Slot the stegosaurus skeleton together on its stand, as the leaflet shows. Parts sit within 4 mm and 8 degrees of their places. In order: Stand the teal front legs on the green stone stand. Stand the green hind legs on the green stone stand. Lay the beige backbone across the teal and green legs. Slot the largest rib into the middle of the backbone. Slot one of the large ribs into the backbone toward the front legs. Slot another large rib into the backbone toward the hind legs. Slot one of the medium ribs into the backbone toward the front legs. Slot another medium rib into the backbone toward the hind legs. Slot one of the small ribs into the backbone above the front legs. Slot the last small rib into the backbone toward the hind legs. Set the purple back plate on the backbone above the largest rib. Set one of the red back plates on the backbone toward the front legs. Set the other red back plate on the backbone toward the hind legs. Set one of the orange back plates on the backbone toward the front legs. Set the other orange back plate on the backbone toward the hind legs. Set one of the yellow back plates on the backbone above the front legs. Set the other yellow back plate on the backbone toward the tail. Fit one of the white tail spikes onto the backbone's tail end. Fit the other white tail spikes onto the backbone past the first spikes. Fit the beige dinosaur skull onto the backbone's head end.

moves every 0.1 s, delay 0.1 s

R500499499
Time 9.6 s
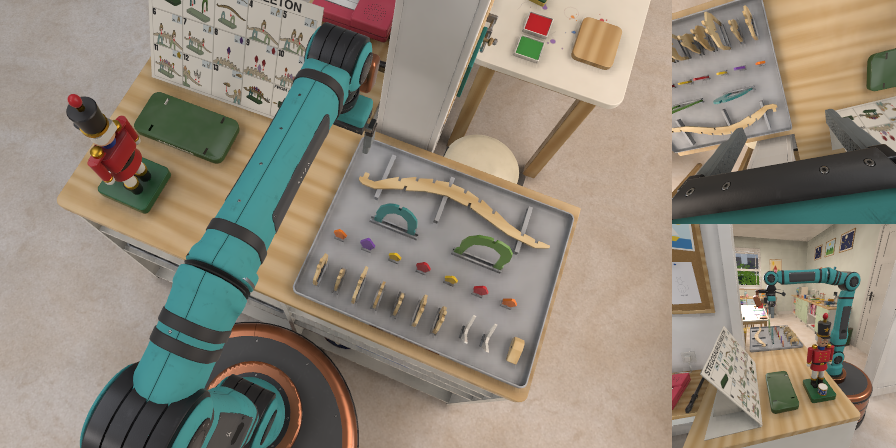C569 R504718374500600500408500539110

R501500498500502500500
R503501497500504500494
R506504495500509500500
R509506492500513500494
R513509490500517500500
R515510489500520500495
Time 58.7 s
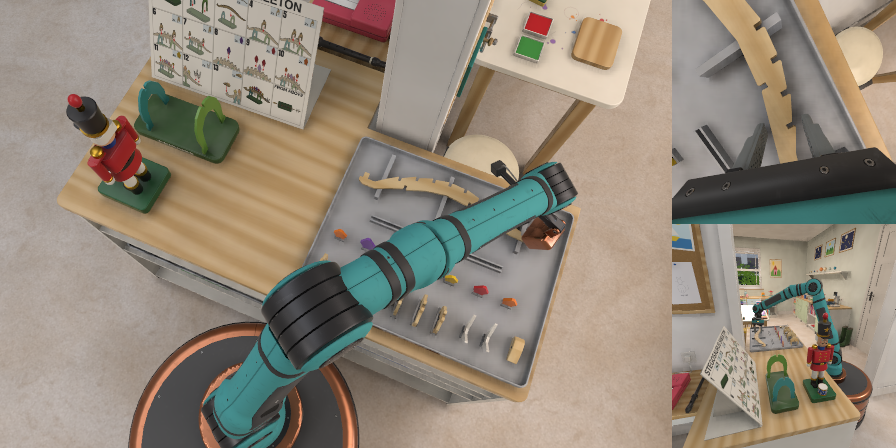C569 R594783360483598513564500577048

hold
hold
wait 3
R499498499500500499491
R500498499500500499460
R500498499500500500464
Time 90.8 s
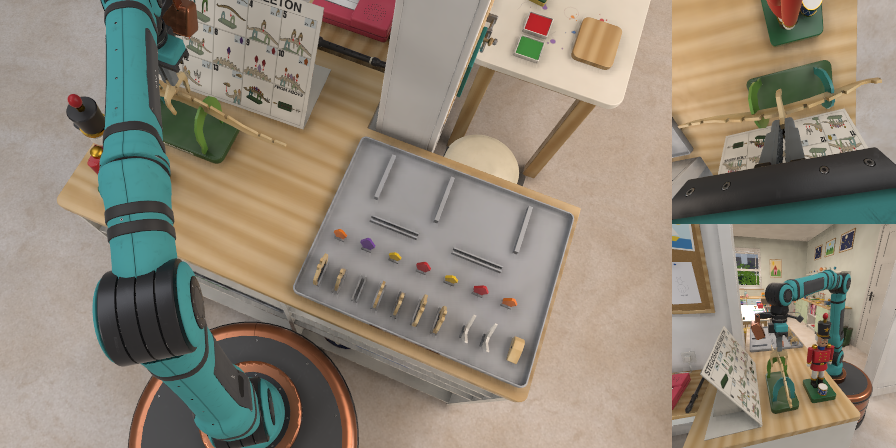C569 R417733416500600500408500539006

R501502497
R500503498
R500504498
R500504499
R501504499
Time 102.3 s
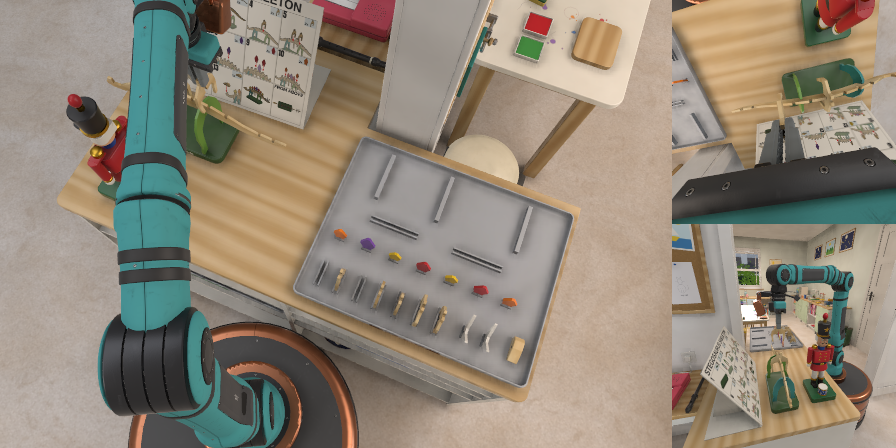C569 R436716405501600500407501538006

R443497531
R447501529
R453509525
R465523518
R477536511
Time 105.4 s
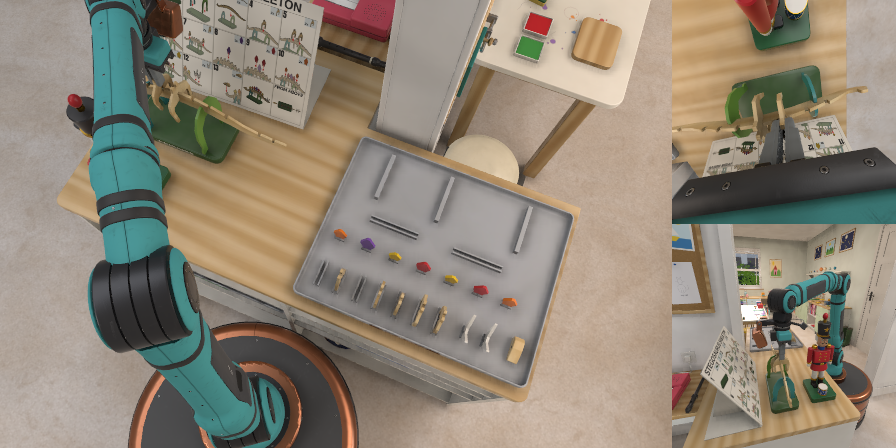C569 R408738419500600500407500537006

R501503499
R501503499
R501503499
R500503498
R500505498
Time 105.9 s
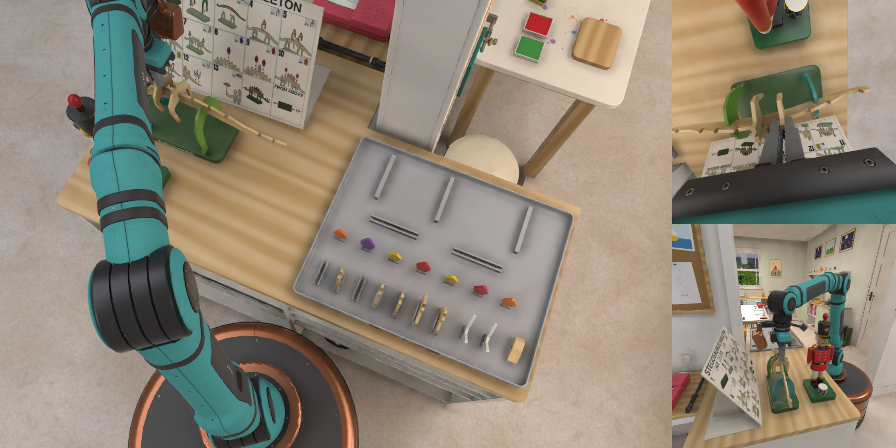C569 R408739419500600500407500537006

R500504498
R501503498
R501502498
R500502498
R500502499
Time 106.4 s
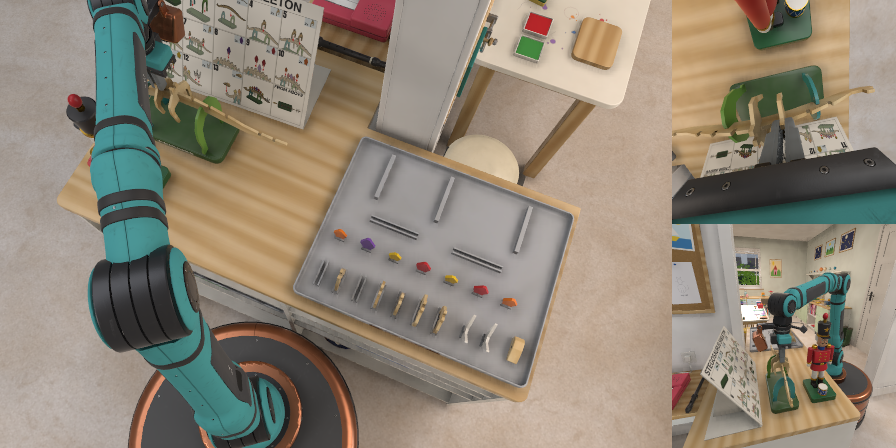C569 R408741419500600500407500537006

R500502499
R501502499
R501502499
hold
R500499499
hold
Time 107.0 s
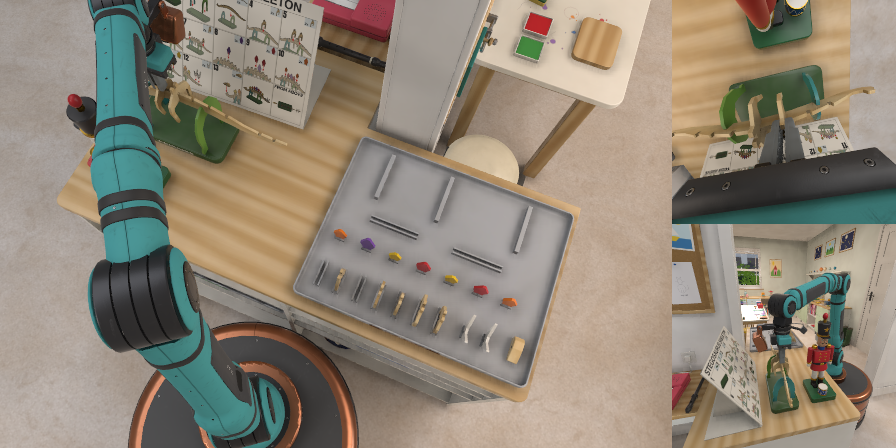C569 R408742419500600500407500537006

hold
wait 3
R501499498500500500514
R501498498500500500513
hold
hold
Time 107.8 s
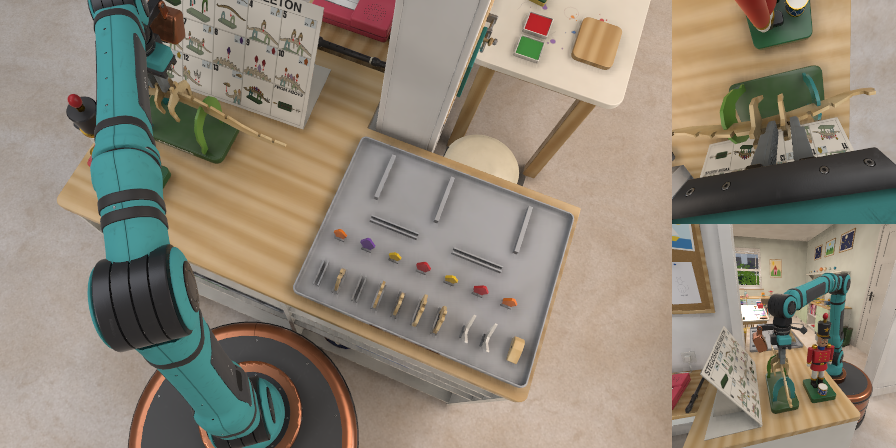C569 R408742419500600500407500537019

hold
hold
R500491499
R500483498
R503474496
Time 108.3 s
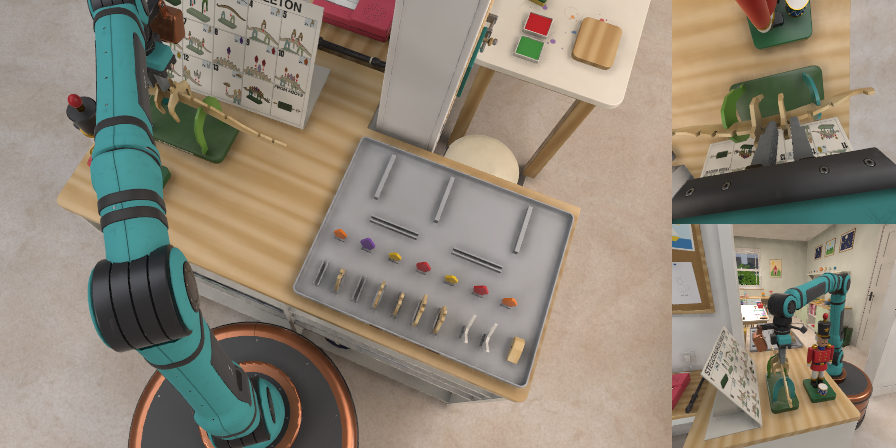C569 R408741419500600500407500537019

R510470491500500500504
R524475483
R538483473
R548490467
R552493464
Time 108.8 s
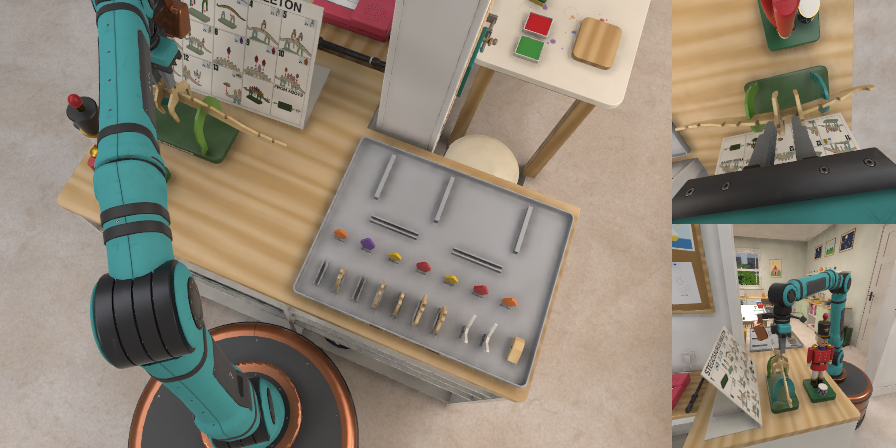C569 R416733414500600500407500537023

R553497462
R552500461
R551502459
R550504458
R549505457
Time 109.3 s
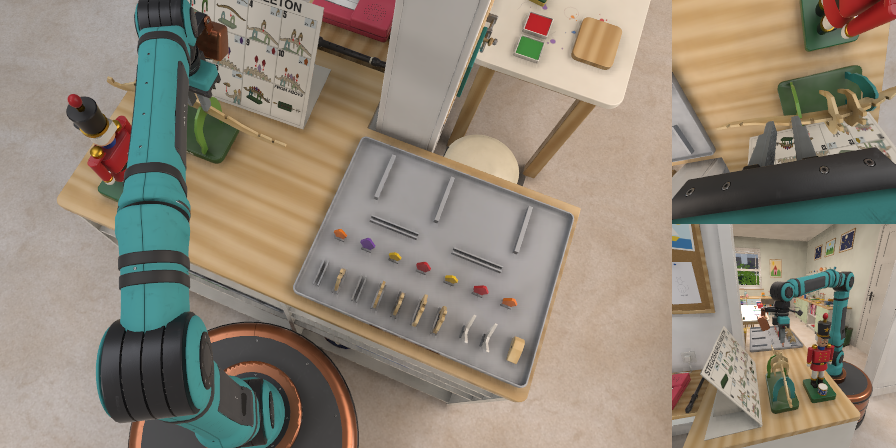C569 R436732400500600500407500537023

R549506458
R549507458500501500500
R549508457
R549508456
R549507455
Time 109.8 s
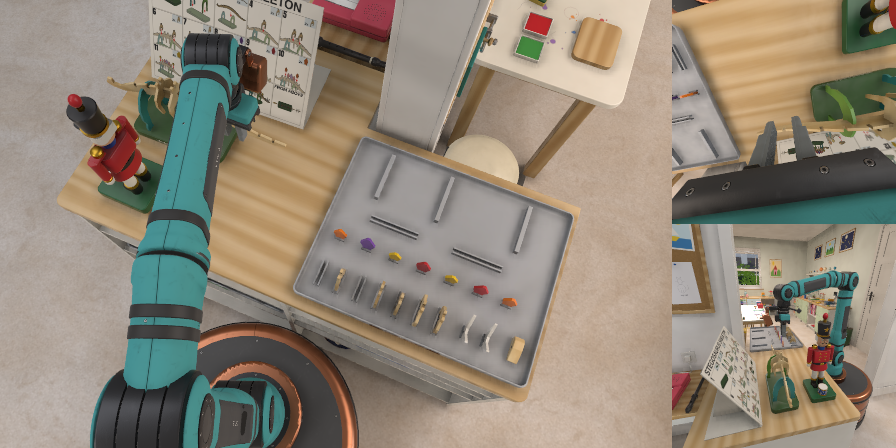C569 R455735384499600500407499538023

R549506456500500499500
R549505456
R549505456
R550505456
R550506455
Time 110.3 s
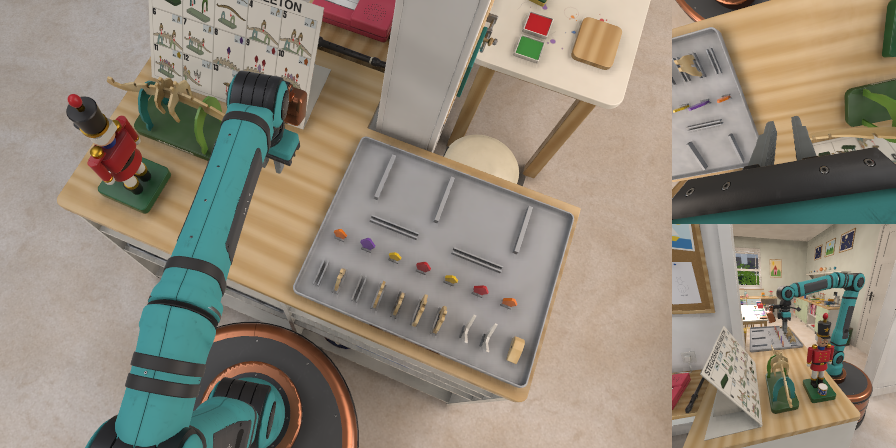C569 R474738368499600500408499538023

R551506455
R550506455
R549507456
R549507456
R550507456
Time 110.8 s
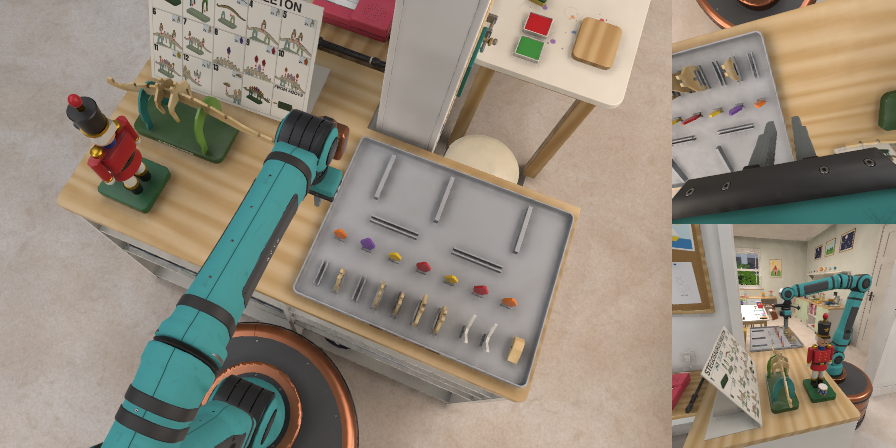C569 R493741351499600501408499538023

R551506456
R550505456500501499500
R550506456
R549507456
R549507456
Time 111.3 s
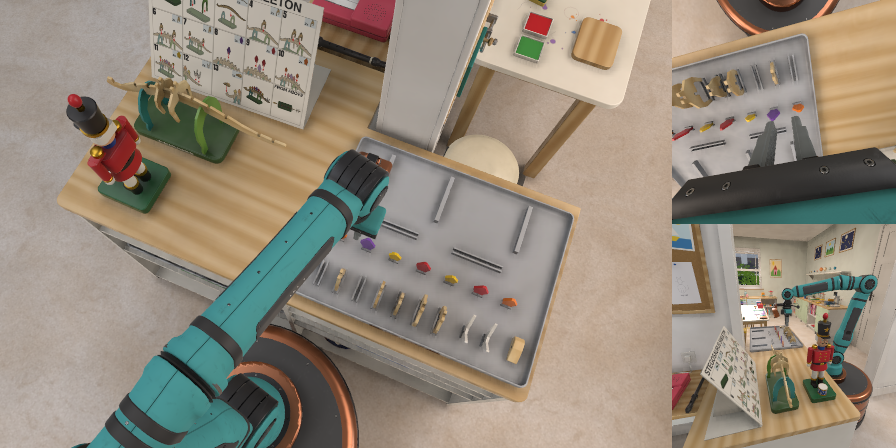C569 R512744335499600501408499539023

R549506457499500499500
R549506456
R550507456
R550507455
R550508456
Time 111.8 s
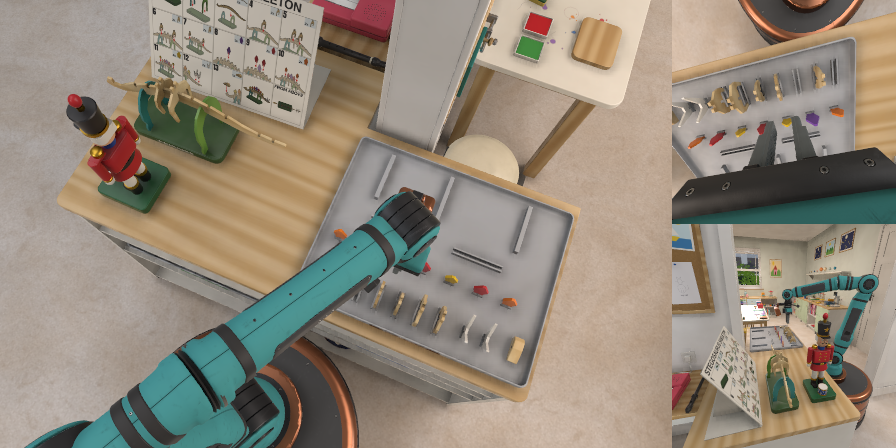C569 R531747318499600501408499539023

R547510458
R542514462
R531522472
R519531483
R509534491
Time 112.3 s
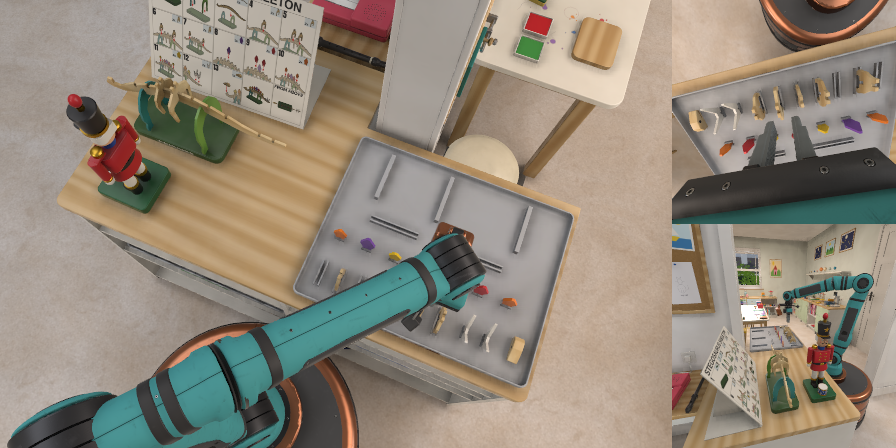C569 R547753304499600501408499539023

R503533496
R501528498
R499523499
R499518500
R499513500
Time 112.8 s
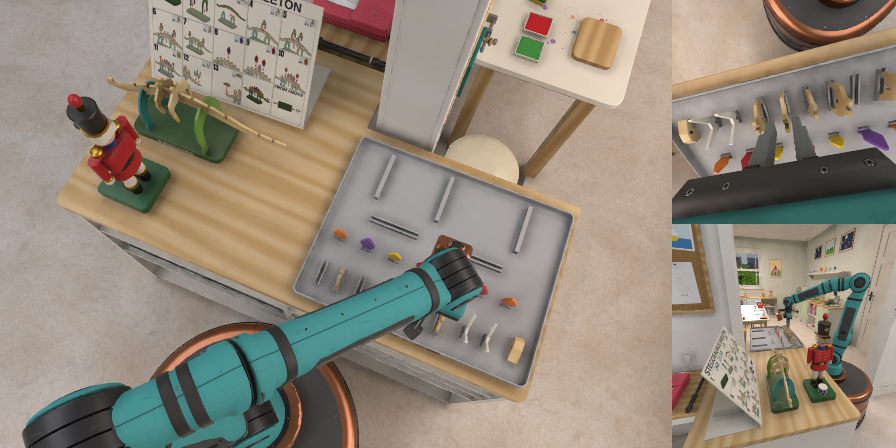C569 R549764303500600500408500539023

hold
R500503500
hold
hold
hold
hold
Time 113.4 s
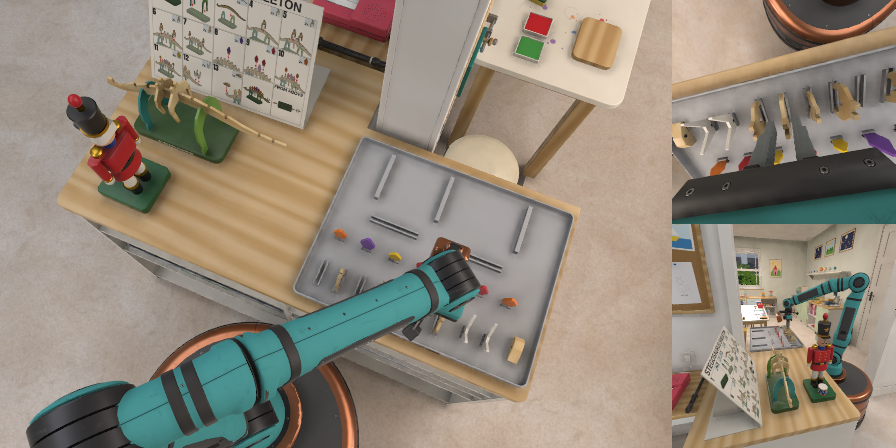C569 R549767303500600500408500539023

hold
R498499500
hold
hold
R498499500
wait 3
R499499500500500500478
hold
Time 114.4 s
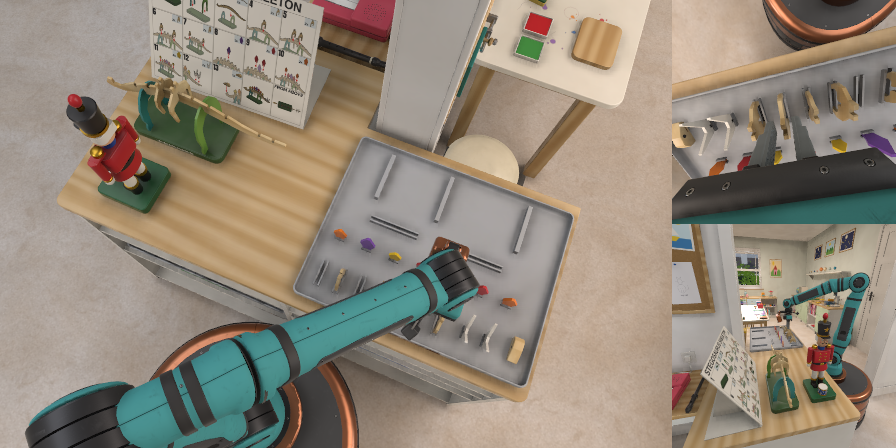C569 R549767303500600500408500539023

hold
hold
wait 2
R499491499
R499482499
R499469499
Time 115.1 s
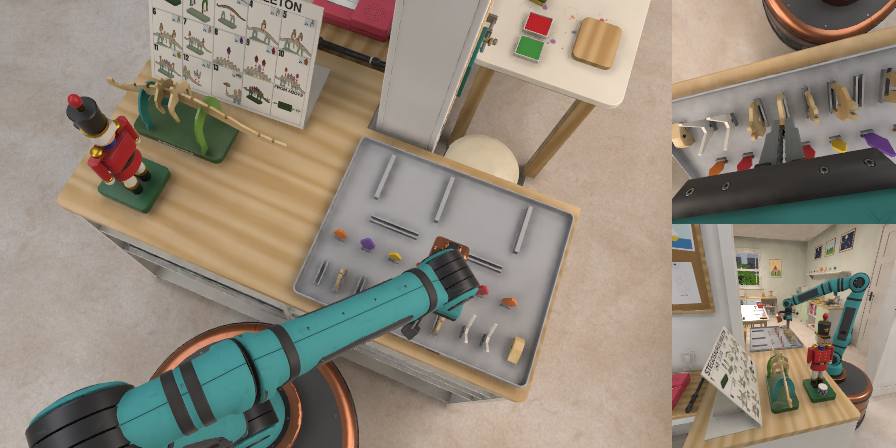C569 R549767304500600500408500539006

R498458500
R496451502
R493449506
R484457515
R474466525
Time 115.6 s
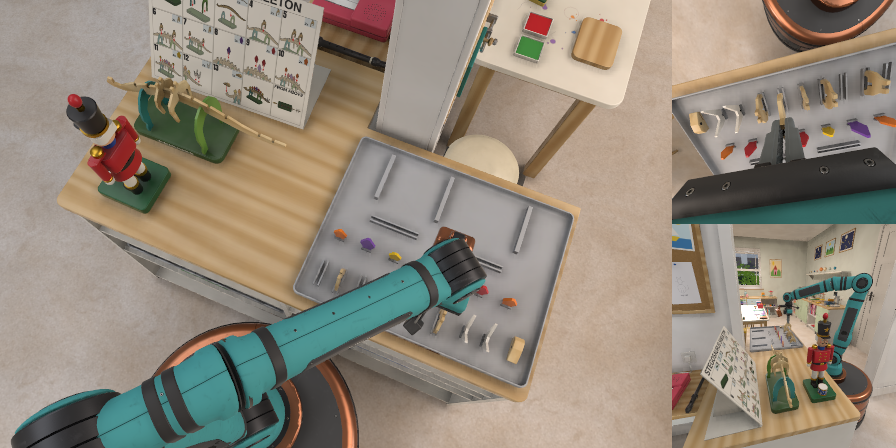C569 R548752304500600500408500539006

R464475535
R458482540
R455485543
R453487544
R453487544
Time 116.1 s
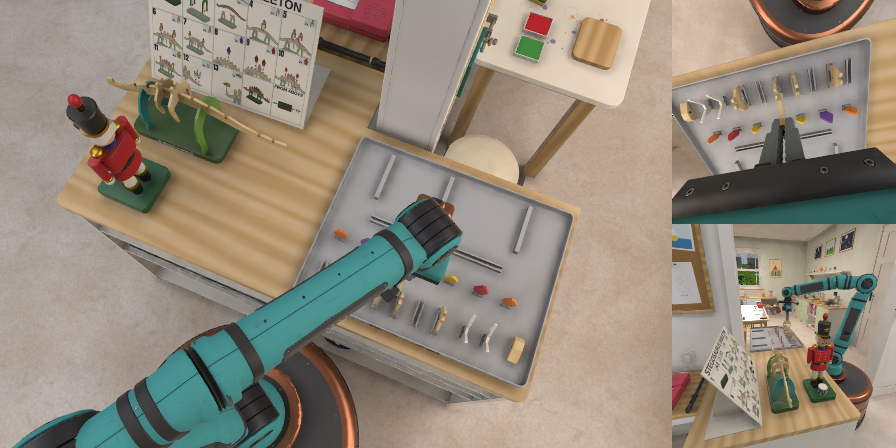C569 R535742316500600499408501539006

R453487545
R453488545
R453489546
R453489546
R453489546
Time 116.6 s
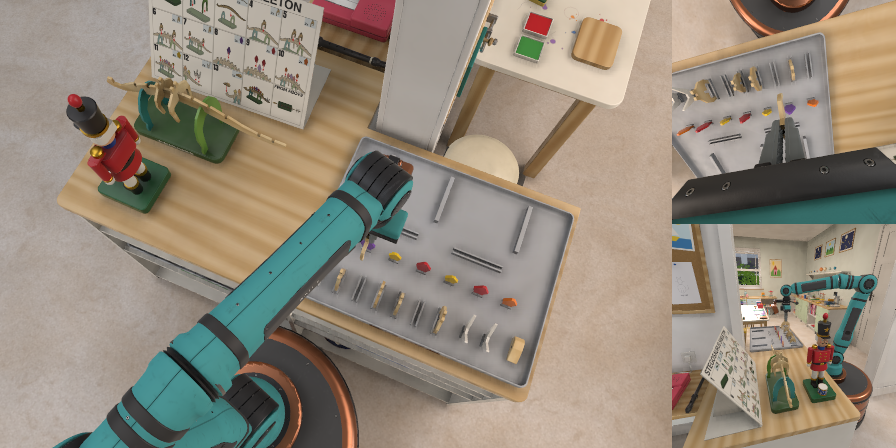C569 R518738334501600500408501539006

R453488545
R453488544
R453487544
R453487544
R453487545
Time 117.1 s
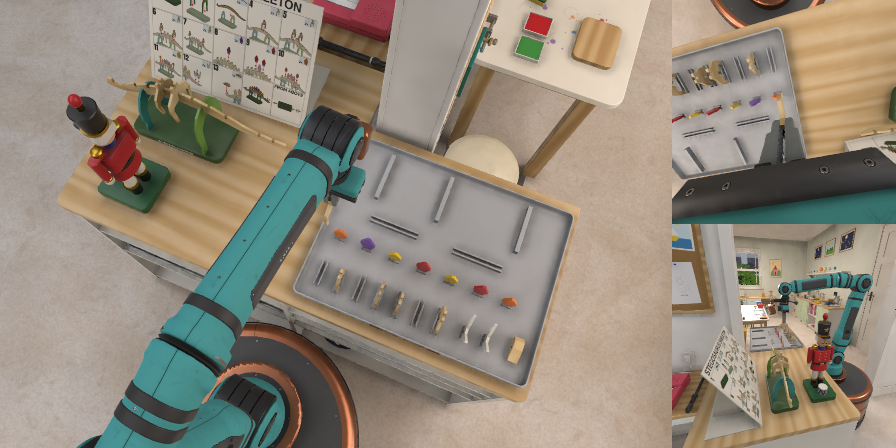C569 R500733351501600500408501539006

R453488545
R453488545
R453489545
R454488545
R455487545
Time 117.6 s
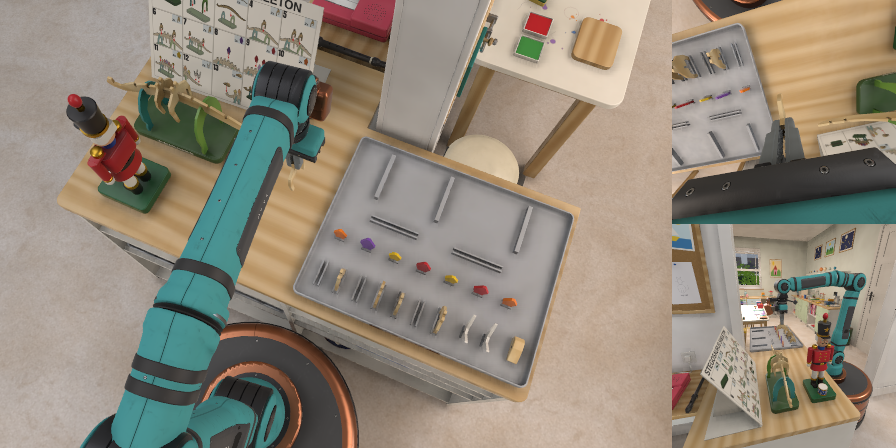C569 R482729368501600500408501539006

R455487545
R454487544
R453488544
R452488543
R450490541
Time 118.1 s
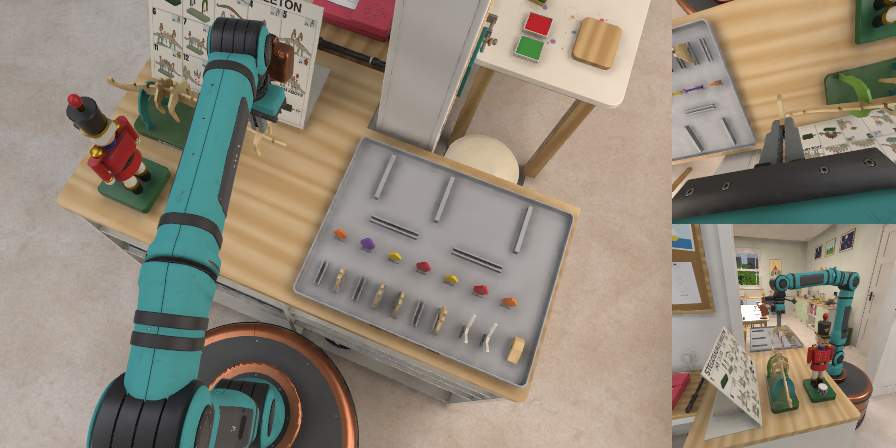C569 R464724385500600500408500539006

R448492539500499501500
R446493538
R445494537
R444495535
R445498532
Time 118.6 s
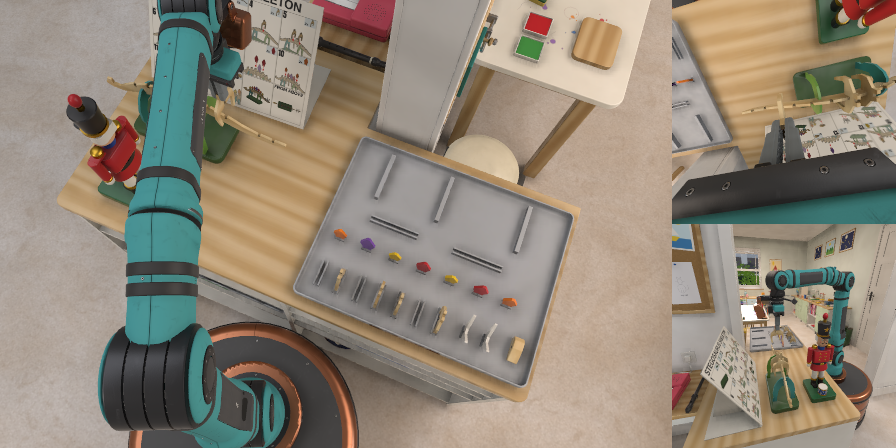C569 R444721401500600500408500538006

R452506527
R462515522
R476524514
R487530507
R495529503
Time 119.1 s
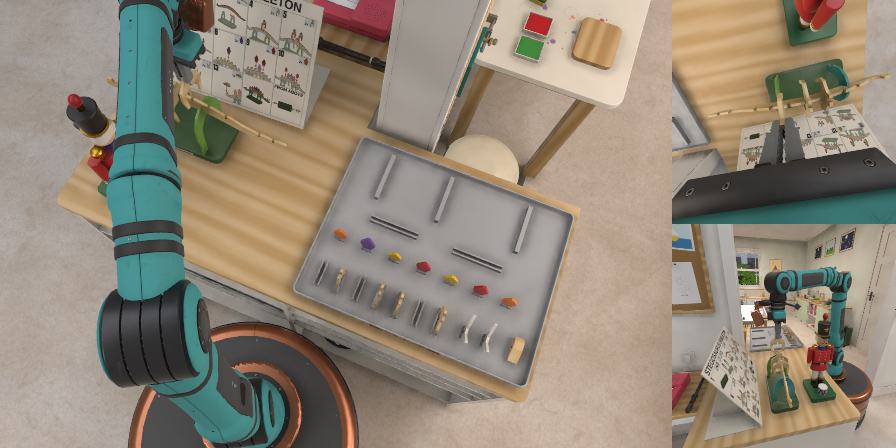C569 R427724411500600499408500538006

R499524501
R501516500
hold
hold
hold
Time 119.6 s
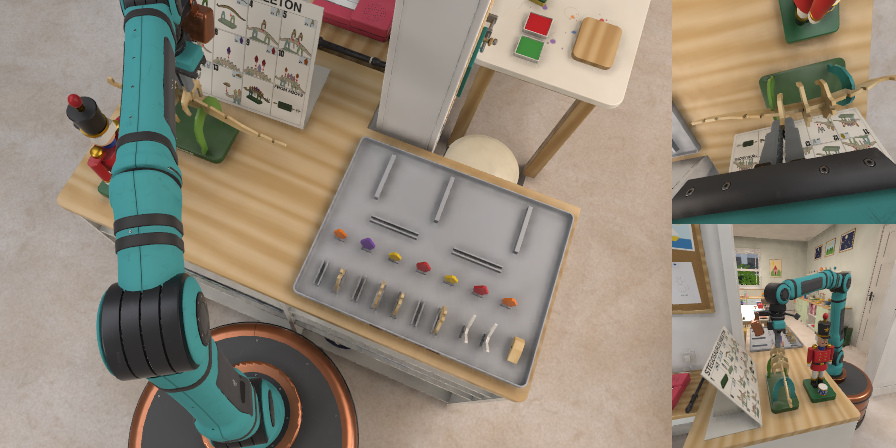C569 R426733413500600500408500538006

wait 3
R501498498
hold
hold
R501499497
R500500496
R500501495
R500502496
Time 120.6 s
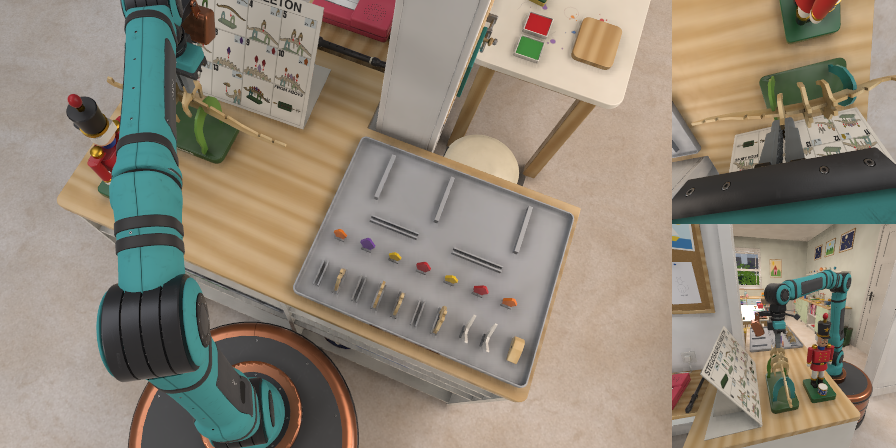C569 R426734412500600500408500538006

R500503497
R500504498
R500504499
R501505499
R501505499
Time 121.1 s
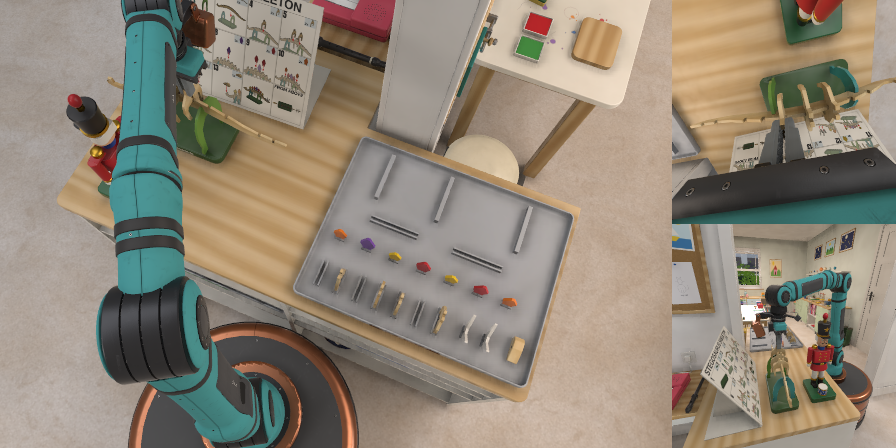C569 R426735411500600500408500538006

R501505499
R500505499
R500505498
R500505498
R501498499
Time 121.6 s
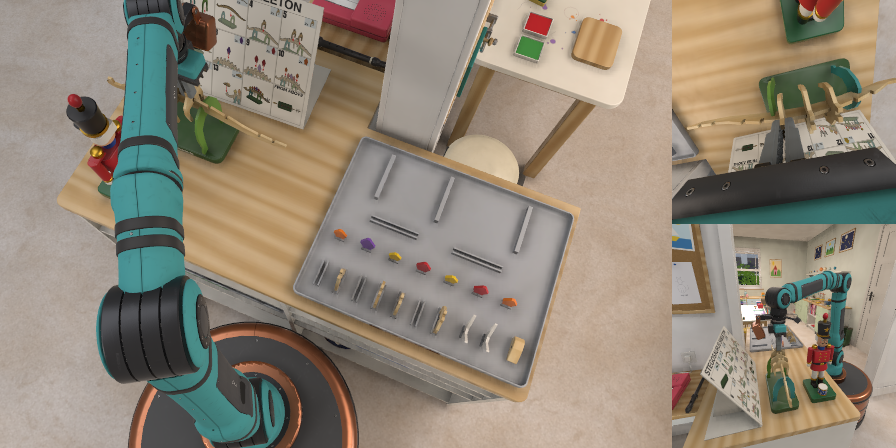C569 R426737411500600500408500538006

R501498499
hold
hold
R500499498
hold
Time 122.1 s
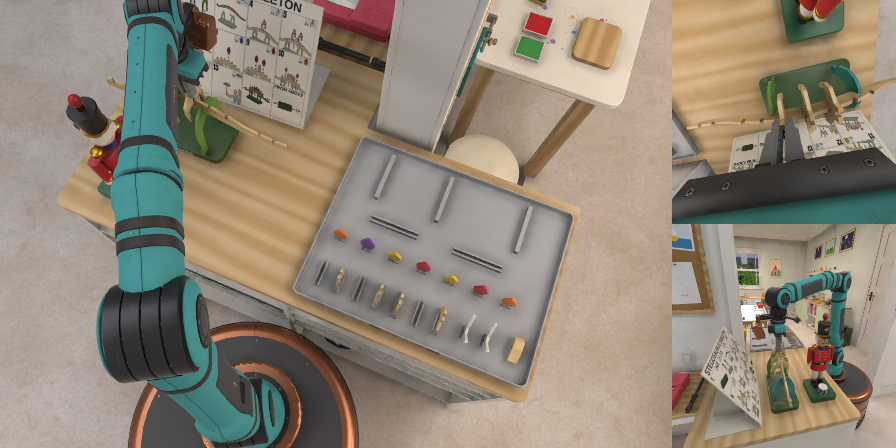C569 R426737411500600500408500538006

hold
R500499499
R501499500
R501500500
R501501499
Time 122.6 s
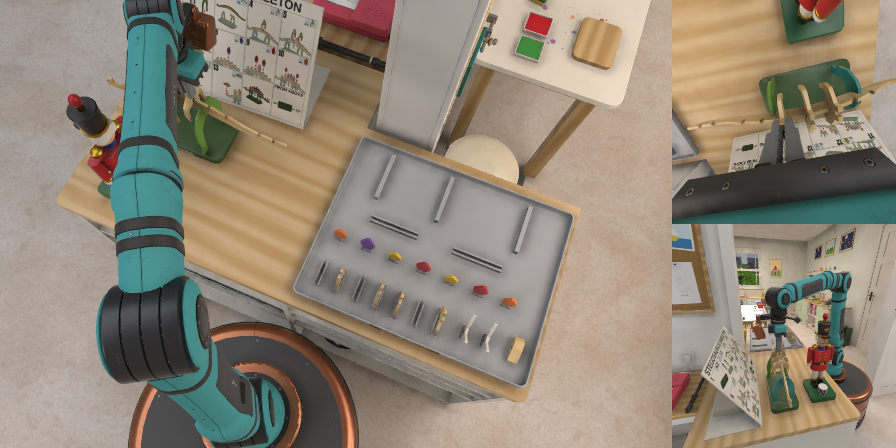C569 R426737411500600500408500538006

R500502499
R500503499
R500504499
R501499499
hold
hold
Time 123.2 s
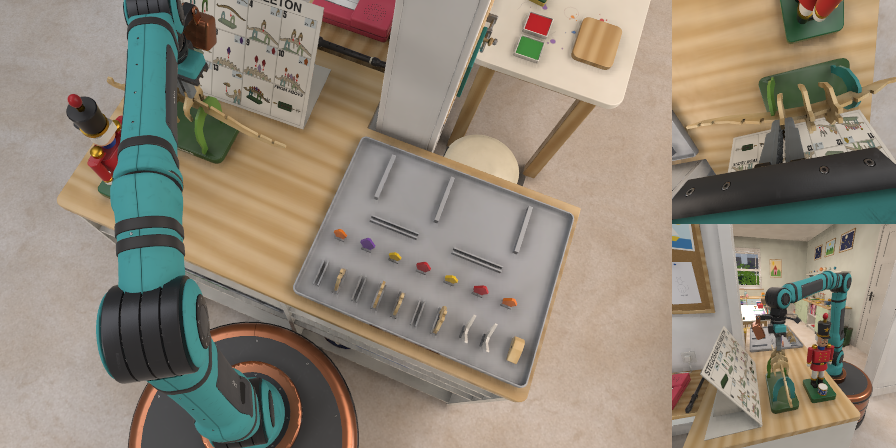C569 R426737412500600500408500538006

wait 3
R500498499
R500497499
R500496499
R501496500
R501497500
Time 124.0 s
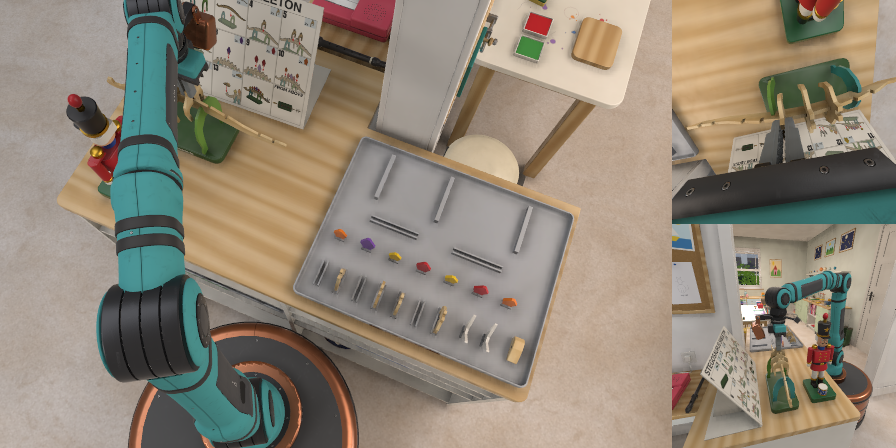C569 R426737412500600500408500538006

R501499500
R500501500
R500502499
R500502499
R501502499
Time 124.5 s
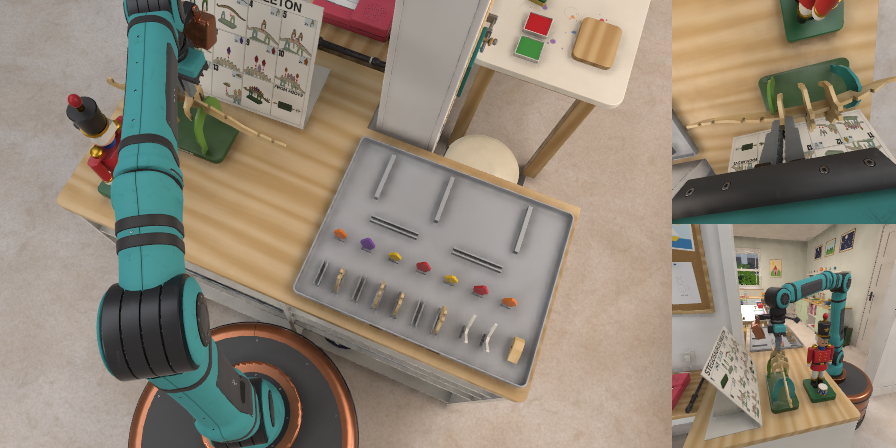C569 R426737412500600500408500538006

R501503499
R501503499
R501503499
R501502498
R501502498
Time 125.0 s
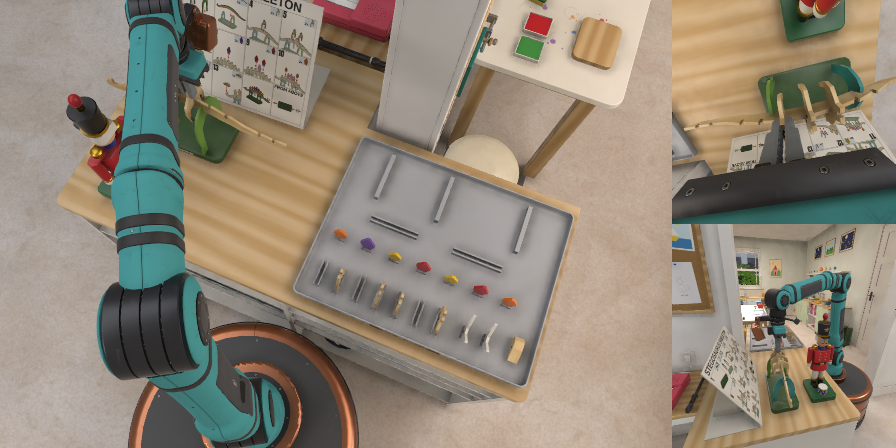C569 R426739412500600500408500538006

R501502498
R500502499
R500503499
R500503499
R500503499
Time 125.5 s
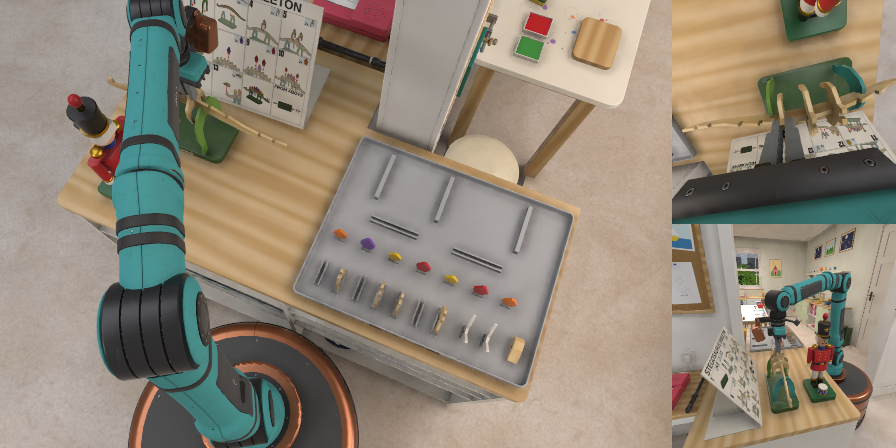C569 R426740412500600500408500538006

hold
hold
R501499499
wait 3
R500499499
hold
R500499499501500500514
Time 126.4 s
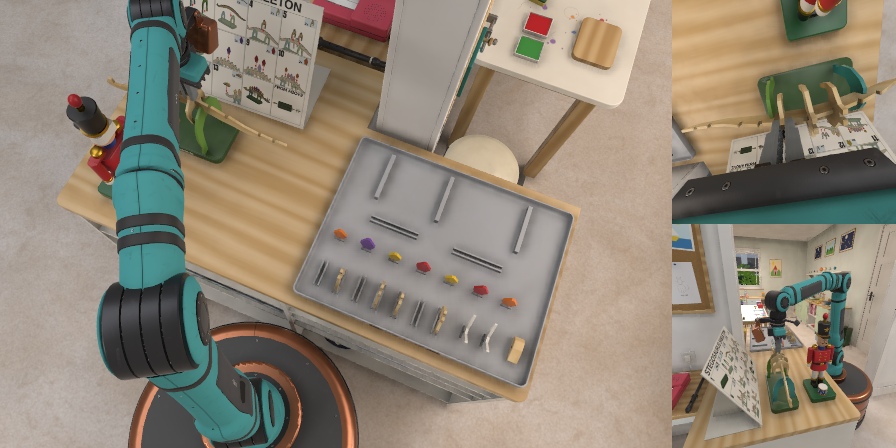C569 R426741412500600500408500538006

R501498499501500500513
hold
hold
hold
hold
R500491498
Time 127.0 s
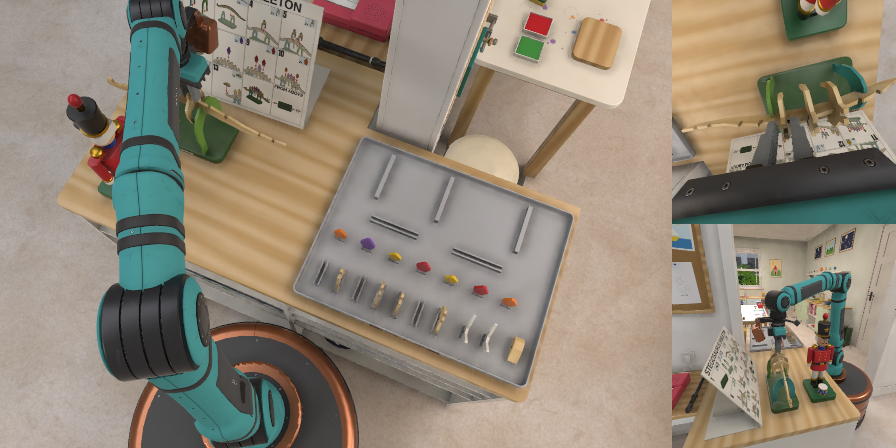C569 R426741412500600500408500538019

R501483497
R506475494
R514473490500500500504
R527480481
R539487473
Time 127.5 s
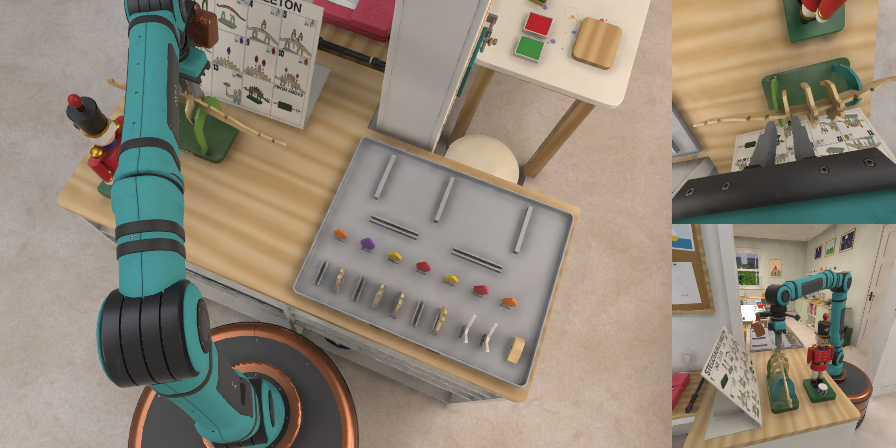C569 R428734410500600500408500538023

R549493466
R553495462
R553498460
R550502458
R548506455
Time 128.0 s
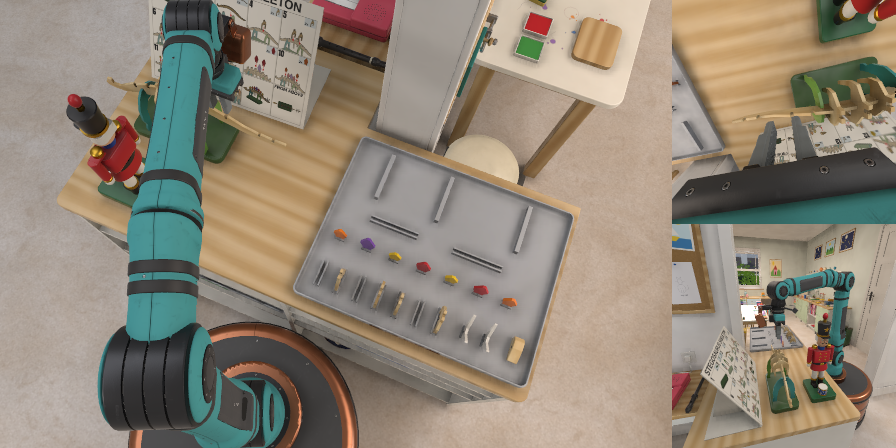C569 R447732398499600501408499538023

R547508453
R546509451
R545510451
R544510451
R543511451
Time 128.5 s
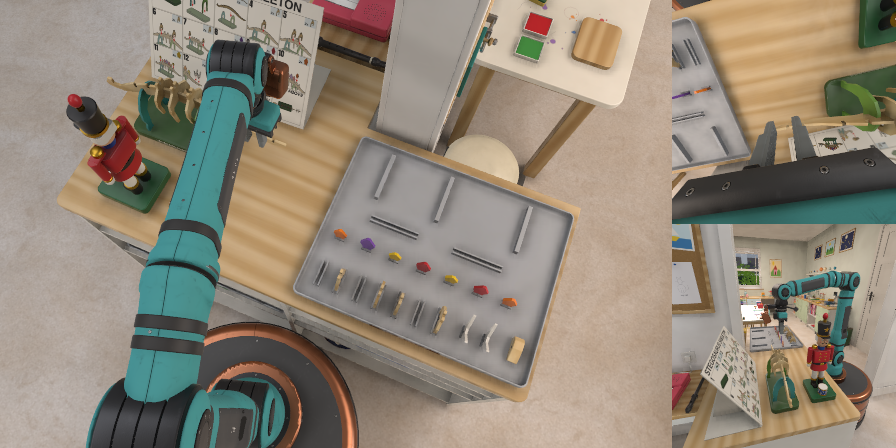C569 R465735380499600501408499538023

R542511450
R542511450500501499500
R542510451
R543510451
R544511452
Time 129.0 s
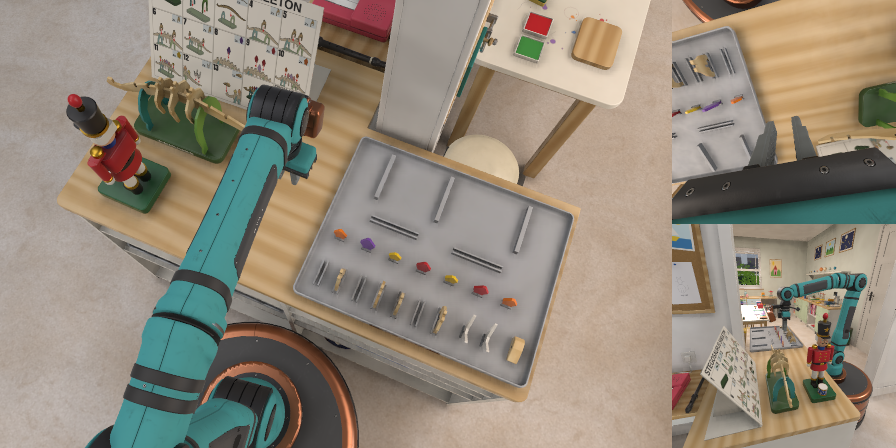C569 R481740362499600501408499539023

R544512452
R544511452
R544511452
R544511452
R545511453
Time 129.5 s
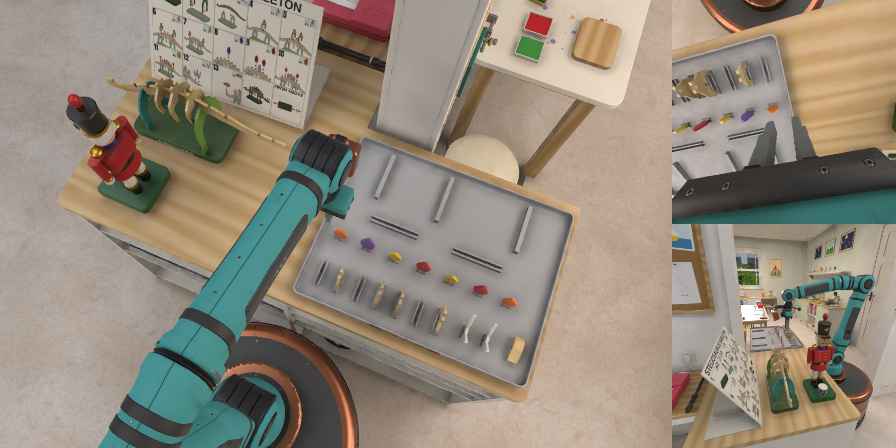C569 R498745344499600501408499539023

R544511453
R542511452
R541511452
R541511451
R540513453
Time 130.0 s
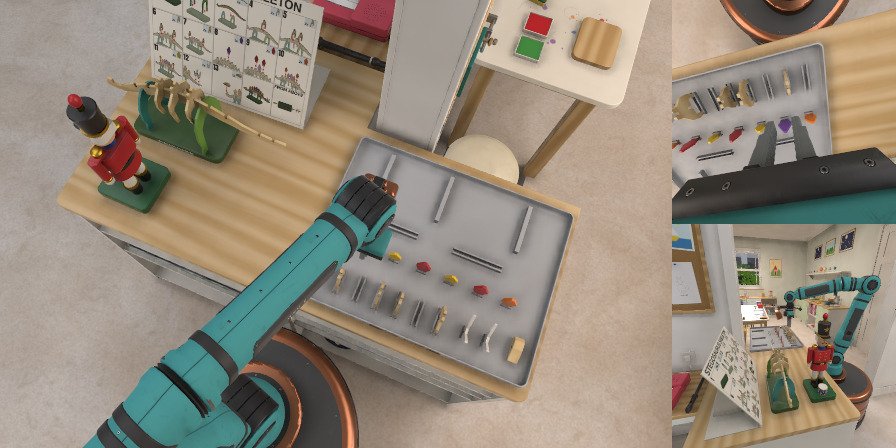C569 R515749326499600501408499539023

R537517457
R528526468
R518533481
R509535491
R504533496499500499500
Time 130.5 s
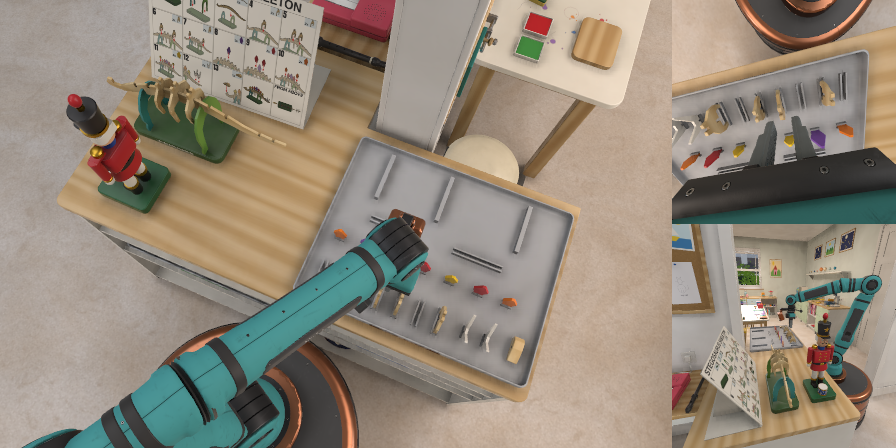C569 R527758313499600501408499539023

R501527498
R500523498
R499517499
R499513500
hold
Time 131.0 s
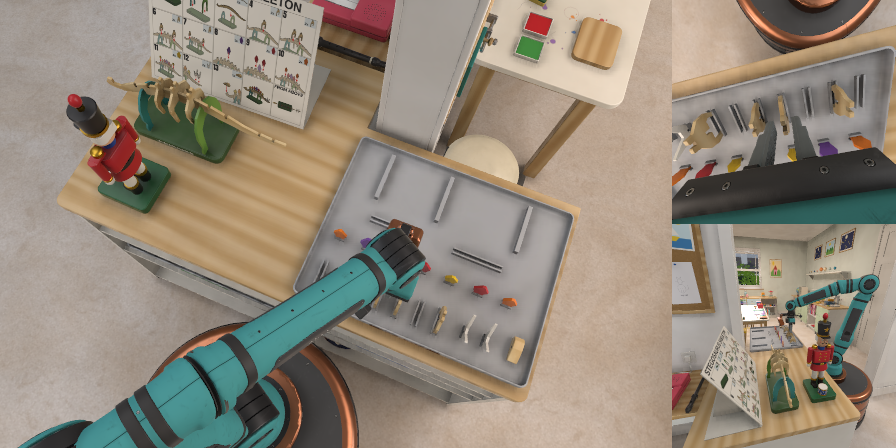C569 R527769313500600500408500539023

R500503500
hold
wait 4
R498499500
hold
hold
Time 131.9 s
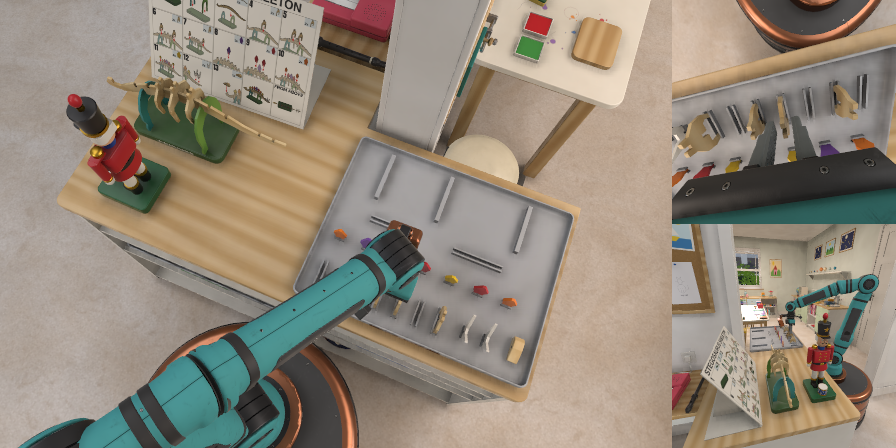C569 R527770313500600500408500539023

hold
hold
R500500499500500500478
hold
hold
R499499500
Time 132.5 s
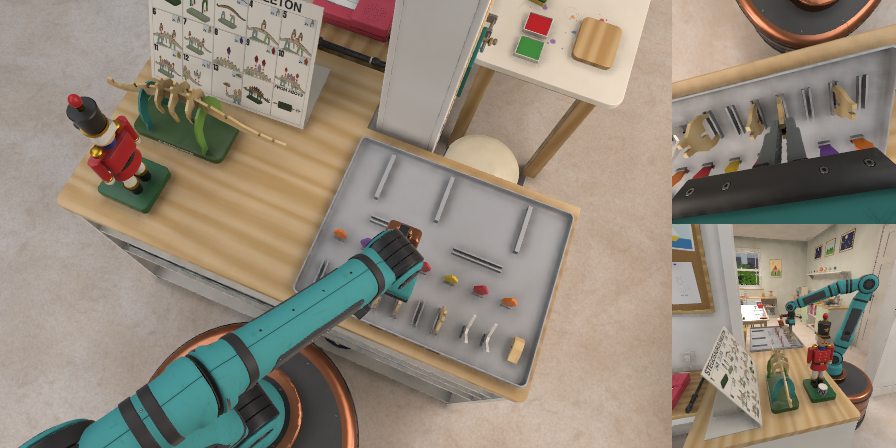C569 R527770313500600500408500539006

R499499500
hold
hold
R499492499
R499483499
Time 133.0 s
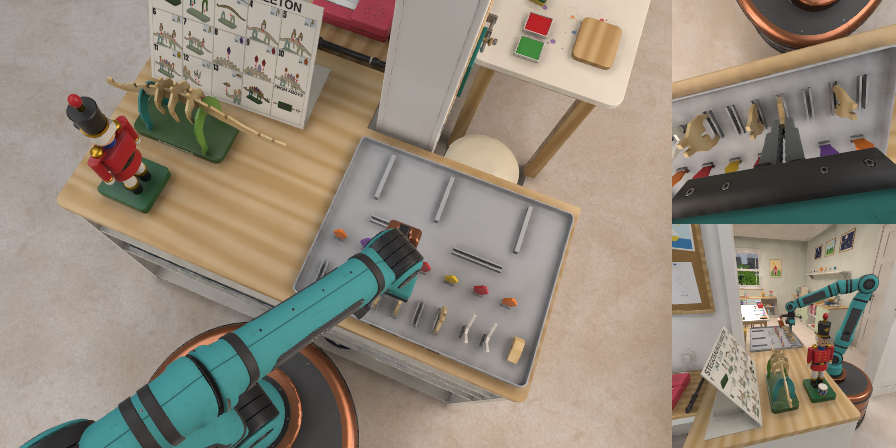C569 R527770313500600500408500539006

R499470499
R498459500
R495453505
R490451512
R480457522
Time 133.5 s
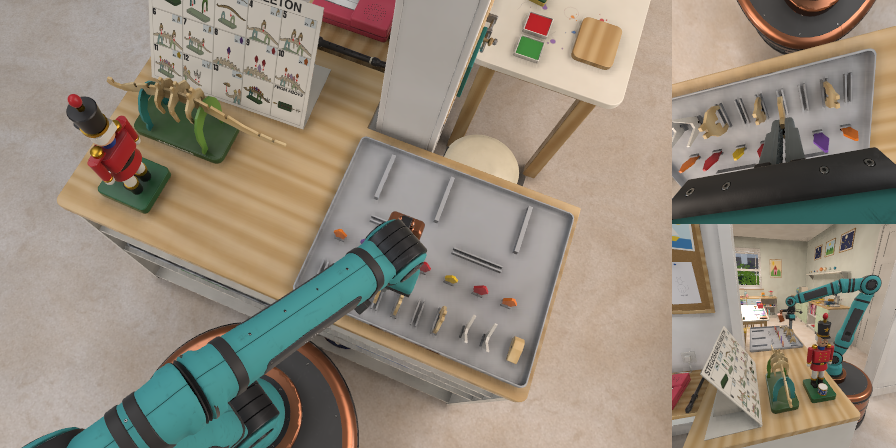C569 R526758314500600500408500539006

R471465533
R465472540
R461477544
R458479547
R456481549
